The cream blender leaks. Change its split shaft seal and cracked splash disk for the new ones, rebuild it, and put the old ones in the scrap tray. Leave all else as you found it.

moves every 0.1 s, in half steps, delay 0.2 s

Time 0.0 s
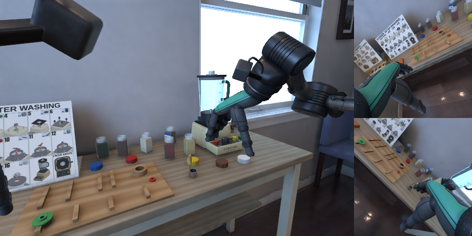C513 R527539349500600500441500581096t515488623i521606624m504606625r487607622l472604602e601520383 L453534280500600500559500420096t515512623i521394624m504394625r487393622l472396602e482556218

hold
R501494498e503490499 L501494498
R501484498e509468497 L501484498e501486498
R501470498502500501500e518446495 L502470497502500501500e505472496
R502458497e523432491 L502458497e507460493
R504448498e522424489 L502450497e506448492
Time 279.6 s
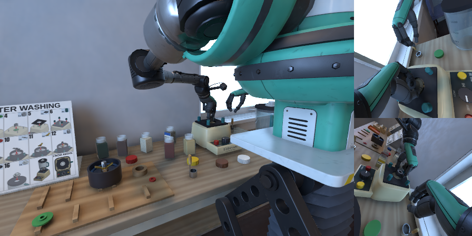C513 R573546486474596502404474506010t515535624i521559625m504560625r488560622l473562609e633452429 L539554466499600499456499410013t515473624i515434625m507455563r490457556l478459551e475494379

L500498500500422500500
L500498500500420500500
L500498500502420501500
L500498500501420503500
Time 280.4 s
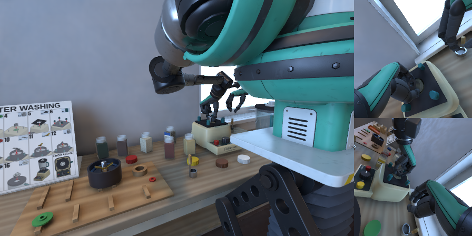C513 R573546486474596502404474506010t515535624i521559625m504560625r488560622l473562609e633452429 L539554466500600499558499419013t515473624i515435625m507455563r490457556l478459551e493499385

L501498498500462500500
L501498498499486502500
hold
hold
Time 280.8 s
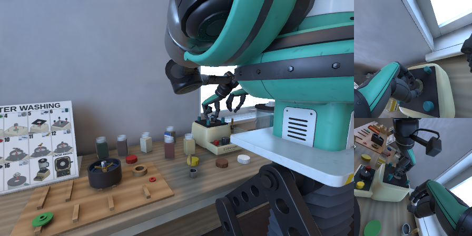C513 R573546486474596502404474506010t515535624i521559625m504560625r488560622l473562609e633452429 L539554466500600499580500440013t515473624i515434625m507455563r490457556l478459551e503499386

hold
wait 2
L499496497
Le495490504
hold
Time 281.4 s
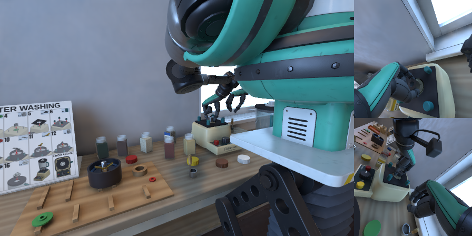C513 R573546486474596502404474506010t515535624i521559625m504560625r488560622l473562609e633452429 L539554466500600499580500440013t515473624i515434625m507455563r490457556l478459551e503499386

L500494500
hold
hold
L499498497
hold
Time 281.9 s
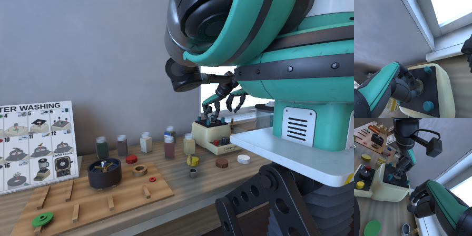C513 R573546486474596502404474506010t515535624i521559625m504560625r488560622l473562609e633452429 L539554466500600499580500440013t515473624i515434625m507455563r490457556l478459551e503497387

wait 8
L500498500
hold
hold
hold
hold
hold
hold
Lt500495499i501506499
Lt500499500i500501500
Lt500501500i500499500
Lt500501500i500499500
Lt500502500i500498500
Lt500502500i500498500
Lt500505500i500495500m500501504r500501502l500501501
L500500500t500504500m500502507r500502506l501502505
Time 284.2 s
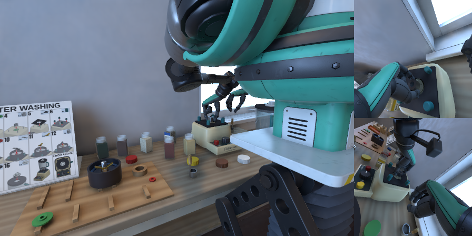C513 R573546486474596502404474506010t515535624i521559625m504560625r488560622l473562609e633452429 L539554466500600499580500440018t515476625i515431625m507455563r490457556l478459551e503497387

Lm500502507r500501504l500501504
Lm499500506r501503504l501502503
Lm499499504r501502504l501501504
Lm500500502
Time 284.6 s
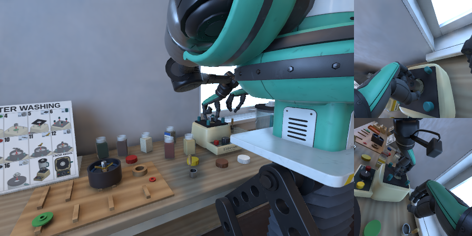C513 R573546486474596502404474506010t515535624i521559625m504560625r488560622l473562609e633452429 L539554467500600499580500440022t515479625i515427625m507457571r490459561l478461555e503497387

Lm500500502r500500502l500499503
Lr499499501l500500501
Lr499499501l500500501
Lr500499501
Lr500500501
Lr500500501
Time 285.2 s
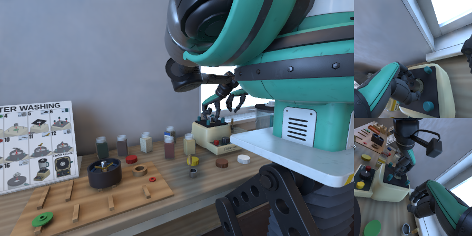C513 R573546486474596502404474506010t515535624i521559625m504560625r488560622l473562609e633452429 L539554467500600499580500440023t515480625i515427625m506457574r490460566l479461559e503497387

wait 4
Le498492503
hold
L500498500
Le498492503
hold
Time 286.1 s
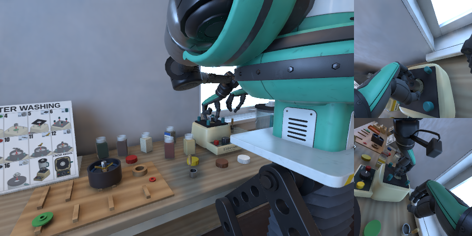C513 R573546486474596502404474506010t515535624i521559625m504560625r488560622l473562609e633452429 L539554467500600499580500440023t515480625i515427625m506457574r490460566l479461559e503496387

hold
hold
L499498497500504500500
L499500497500526500500
L498500499500550500500
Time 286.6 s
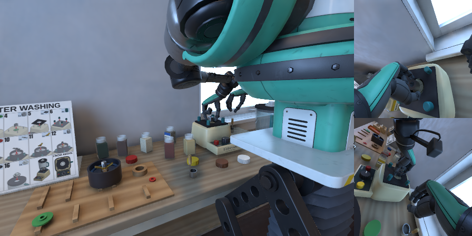C513 R573546486474596502404474506010t515535624i521559625m504560625r488560622l473562609e633452429 L539554467500600499580500440023t515480625i515427625m506457574r490460566l479461559e502495388

L498500499500564500500
L498498499498566499500
L498500499498566499500
L500498500501566498500
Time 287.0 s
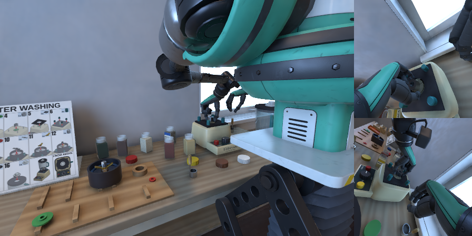C513 R573546486474596502404474506010t515535624i521559625m504560625r488560622l473562609e633452429 L539554466499600499555500416023t515480625i515427625m506457574r490460566l479461559e490496385

L500500500501566498500
L500498500499566497500
L500498500499562497500
L497498501501540498500
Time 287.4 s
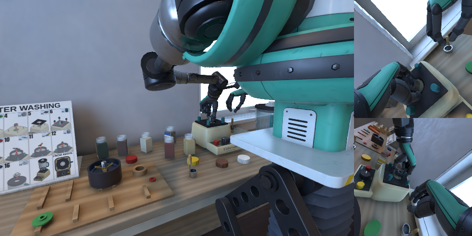C513 R573546486474596502404474506010t515535624i521559625m504560625r488560622l473562609e633452429 L539554466499600499512499401023t515480625i515427625m506457574r490460566l479461559e480496382

hold
hold
L503500499500500500500
hold
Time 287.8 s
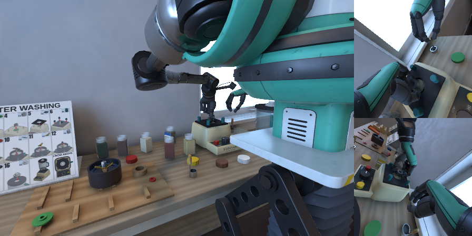C513 R573546486474596502404474506010t515535624i521559625m504560625r488560622l473562609e633452429 L539554466499600500488500401023t515480625i515427625m506457574r490460566l479461559e477495380

hold
hold
Lt500494500i500505500
hold
Lt500495500i500506500
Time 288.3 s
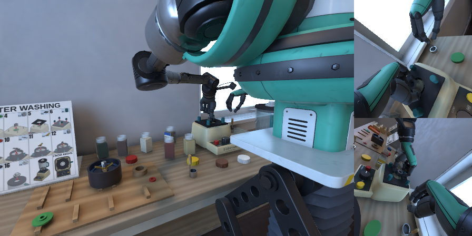C513 R573546486474596502404474506010t515535624i521559625m504560625r488560622l473562609e633452429 L539554466499600500488500401023t515479625i515427625m506457574r490460566l479461559e477495380

Lt500495500i500506500
Lt500500499i500506500
Lt500498499i500503499
Lt501493498i501506498m500500499r500500499l500500499
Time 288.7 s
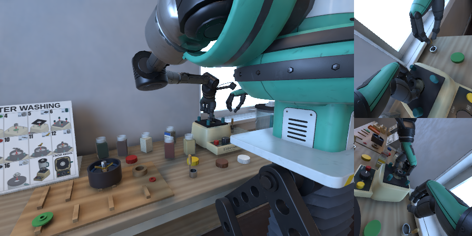C513 R573546486474596502404474506010t515535624i521559625m504560625r488560622l473562609e633452429 L539554466499600500488500401014t515475625i515433626m506457574r490460566l479461559e477495380

Lt501488498i502510497m500500497r500500497l500500497
Ll501500497
Lm500500497r500500497
Lm500500497r500500497l501499497
Lm500500497
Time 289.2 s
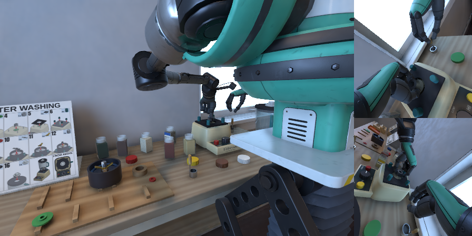C513 R573546486474596502404474506010t515535624i521559625m504560625r488560622l473562609e633452429 L539554466499600500488500401013t515473624i516434625m506457571r490460563l479461557e477496380

Lm500500497r500500497l500500498
Lm500500497r500499497l500500498
hold
Lm500500497r500499498l500499498
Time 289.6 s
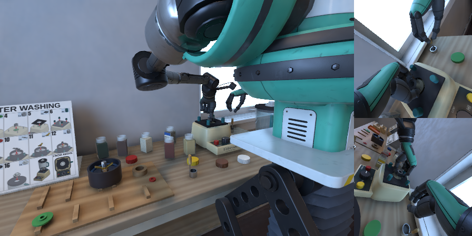C513 R573546486474596502404474506010t515535624i521559625m504560625r488560622l473562609e633452429 L539554466499600500488500401013t515473624i516434625m506456567r490460560l479460554e477496380

hold
hold
Lm500499498r500499499l500499499
hold
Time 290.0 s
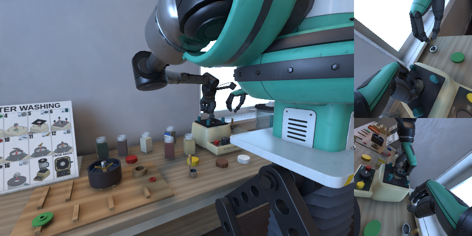C513 R573546486474596502404474506010t515535624i521559625m504560625r488560622l473562609e633452429 L539554466499600500488500401013t515473624i516434625m506456563r490459557l479459551e477496380

hold
Lm500499500r499499499
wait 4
L500498500500486500500
L500498500500462500500
L501498498500442500500
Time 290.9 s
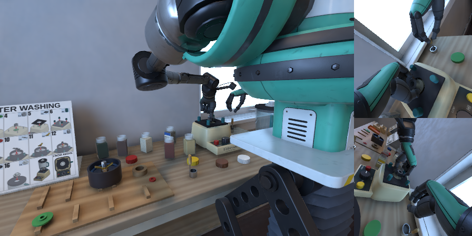C513 R573546486474596502404474506010t515535624i521559625m504560625r488560622l473562609e633452429 L539554466499600500491500400014t515473624i516434625m506455563r490458556l478459551e478496380

L500498500500434500500
L500498500500434500500
L500498500499434502500
L500498500499432502500
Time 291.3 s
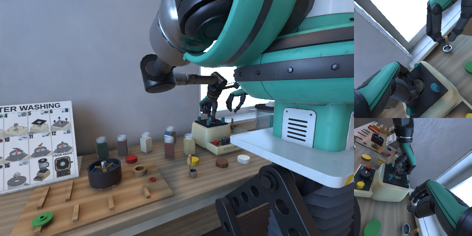C513 R573546486474596502404474506010t515535624i521559625m504560625r488560622l473562609e633452429 L539554466500600500533499406014t514473624i516434625m506455563r490458556l478459551e485498383

L500498500499432502500
L500498500501434503500
L501498498501448503500t503490498r500499500
L499498497500472500500
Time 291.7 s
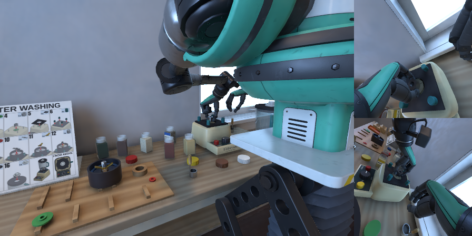C513 R573546486474596502404474506010t515535624i521559625m504560625r488560622l473562609e633452429 L539554466500600499572499430014t514473624i516435625m506455563r490458556l478459551e499499386

hold
hold
L500498500
hold
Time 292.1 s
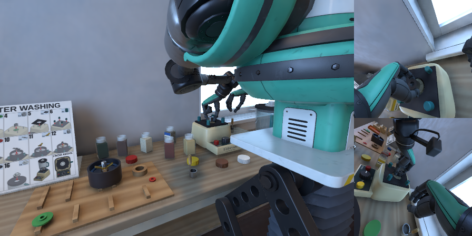C513 R573546486474596502404474506010t515535624i521559625m504560625r488560622l473562609e633452429 L539554466500600499580499440013t515473625i516434625m506455563r490457556l478459551e503499386

hold
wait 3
Le498492503
L501496498
hold
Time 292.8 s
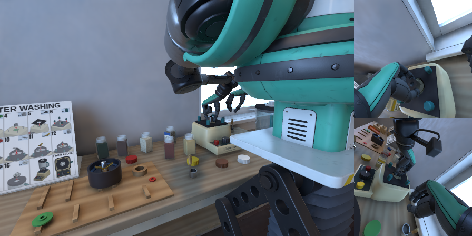C513 R573546486474596502404474506010t515535624i521559625m504560625r488560622l473562609e633452429 L539554466500600499580499440013t515473625i516434625m506455563r490457556l478459551e503498387

Le498490503
L500498500e500500500
Lt503490497i500509497
hold
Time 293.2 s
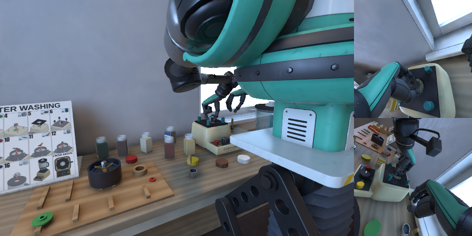C513 R573546486474596502404474506010t515535624i521559625m504560625r488560622l473562609e633452429 L539554466500600499580500440013t515473625i516434625m506455563r490457556l478459551e502497387

hold
hold
hold
hold
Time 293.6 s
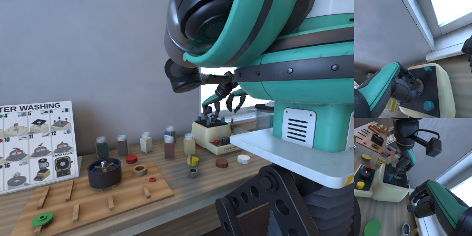C513 R573546486474596502404474506010t515535624i521559625m504560625r488560622l473562609e633452429 L539554466500600499580499440013t515473624i515434625m506455563r490457556l478459551e502498387

hold
hold
Lt500490498
hold
L501498498
hold
hold
L498500499
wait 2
Lt500492498i501508498
Lt500497499i500503499
Lt500501500i500499500
Lt500501500i500499500
Lt500501500i500498500
Lt500502500i500498500
Lt500504500i500496500
Li500498500
Lt500503500i500498500m500501504r500502503l500500502
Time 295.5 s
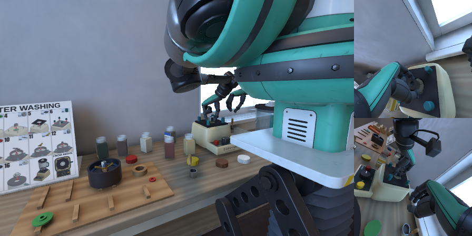C513 R573546486474596502404474506010t515535624i521559625m504560625r488560622l473562609e633453429 L539554466500600499580499440019t515476624i515430625m506455563r490457556l478459551e502498387

Lm500502507r500501503l500501503
Li500498500m500502507r500502506l501502506
Lm500500506r500500504
Lm500500505r500500504l500500503
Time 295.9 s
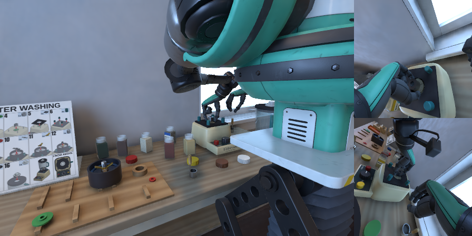C513 R573546486474596502404474506010t515535624i521559625m504560625r488560622l473562609e633453429 L539554466500600499580499440021t515479624i515428625m506457569r490459560l478460554e502498387

Lm500500502r500500502l500500502
Lm500500502r500500502l500500502
hold
Lr500500501
Lr500501501
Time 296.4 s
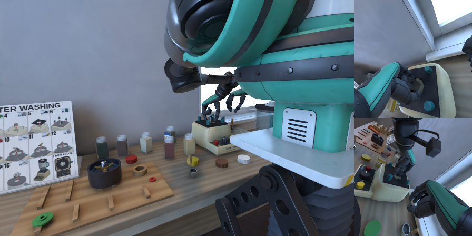C513 R573546486474596502404474506010t515535624i521559625m504560625r488560622l473562609e633453429 L539554466500600499580499440022t515479624i515427625m506457574r490459565l478461559e502498387

hold
Lr500501501
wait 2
L501498498
hold
L500498500e498490503
L500498500e497486505
L500496500e498488503
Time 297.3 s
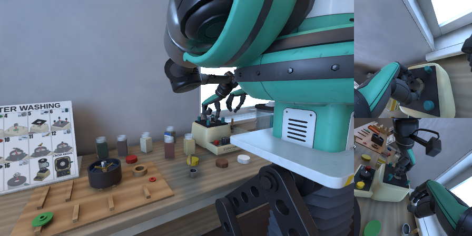C513 R573546486474596502404474506010t515535624i521559625m504560625r488560622l473562609e633453429 L539554466500600499580499440022t515479624i515427625m506457574r490460566l479460559e502497387

Le499494502
hold
hold
L500500500500510500500
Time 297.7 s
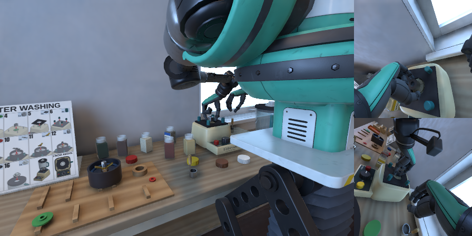C513 R573546486474596502404474506010t515535624i521559625m504560625r488560622l473562609e633453429 L539554466500600499580499440022t515479624i515427625m506457574r490460566l479460559e502496388

L500500500500534500500
L497500501500554500500
L498498499500564500500
L498498499499566497500
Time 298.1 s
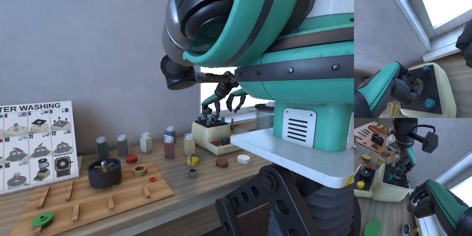C513 R573546486474596502404474506010t515535624i521559625m504560625r488560622l473562609e633453429 L539554466500600499566500425022t515479624i515427625m506457574r490460566l479460559e496496386

L500500500499568497500
L500500500501566498500
L501500498500566500500
L501500498500566500500
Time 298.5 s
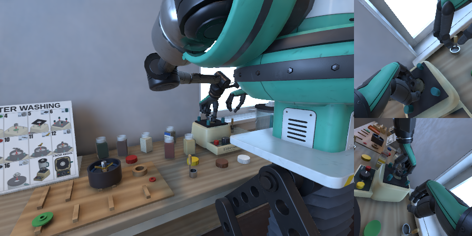C513 R573546486474596502404474506010t515535624i521559625m504560625r488560622l473562609e633453429 L539554466500600499525499403022t515479624i515427625m506457574r490460566l479460559e484496383

L500498500499566497500
L497498501499564497500
L497498501499562497500
L499498502501560498500
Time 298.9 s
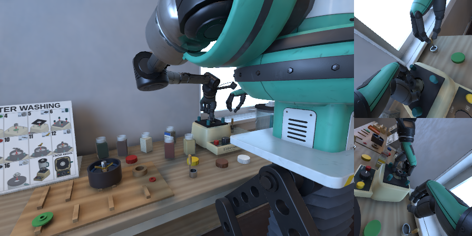C513 R573546486474596502404474506010t515535624i521559625m504560625r488560622l473562609e633453429 L539554466499600499479499402022t515479624i515427625m506457574r490460566l479460559e477495380

L499498502501558498500
L499498502500554500500
L500500500498552499500
L502500501498554499500
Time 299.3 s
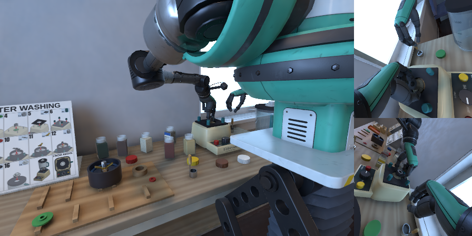C513 R573546486474596502404474506010t515535624i521559625m504560625r488560622l473562609e633453429 L538554466499600499442499418022t515479624i515427625m506457574r490460566l479460559e475495379

L500500500500558500500
L501498498500560500500
L501500498501556498500
L500500500501538498500
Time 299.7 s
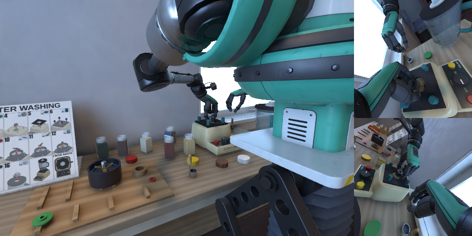C513 R573546486474596502404474506010t515535624i521559625m504560625r488560622l473562609e633452429 L538554466499600499413499451022t515479624i515427625m506457574r490460566l479460559e481496382

hold
hold
hold
hold
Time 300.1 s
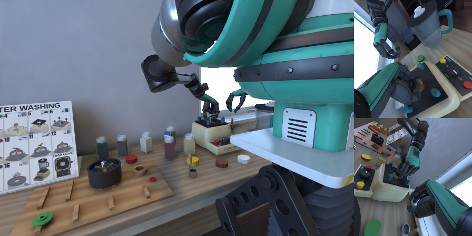C513 R573546486474596502404474506010t515535624i521559625m504560625r488560622l473562609e633452429 L538554466500600499408500461022t515479624i515427625m506457574r490460566l479460559e485497383

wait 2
Lt500495500i500504500
L499498497
Lt500495500
Lt500496500i500503500
L500500500t500496500i500503500
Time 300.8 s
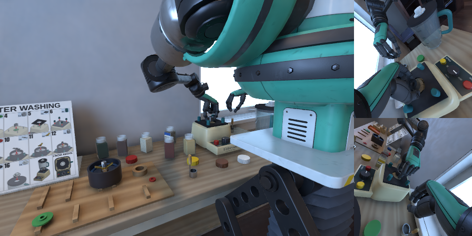C513 R573546486474596502404474506010t515535624i521559625m504560625r488560622l473562609e633453429 L538554466500600499408499461016t515475624i515430625m506457574r490460566l479460559e484497383

Lt500501500i500504500
Lt500497499i500502500
Lt501493498i501506499m500500498r500499498l500500499
Lt501489498i501508498m500500497r500500497l501500497
Lt501490498i501508498m500500497r500500497
Lt501489498i501509498m500500497r500500497l501499498
